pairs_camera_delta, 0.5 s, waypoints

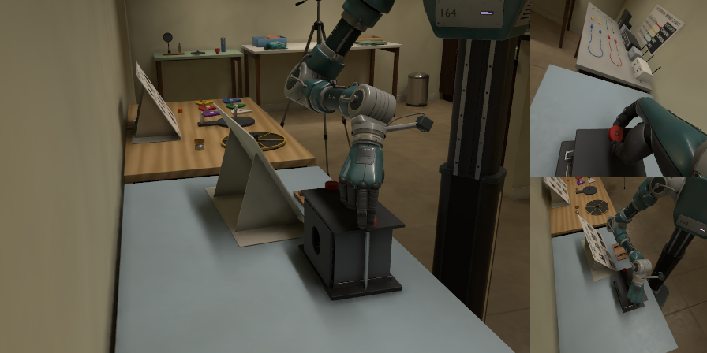R 195 80 997, 2 94 33, -30 32 -90, 20, tips 11 27 123, 20 63 126, 7 62 126, -10 43 56, -22 42 51. Base. Camera 575, -2 -94 -33

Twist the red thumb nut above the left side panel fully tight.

position x=+0 y=+1 z=+3 rotation rx=+0.6 ry=+8.0 rz=+3.1 grip=-15 thumb thumb_x=+9 thumb_y=+34 thumb_z=-15 index index_x=+0 index_y=-26 index_z=-11 middle middle_x=-2 middle_y=-18 middle_z=-9 ring ring_x=+0 ring_y=-1 ring_z=+0 little little_x=+1 little_y=-1 little_z=+0 | base forward=+0 left=+0 turn_left=+0.0
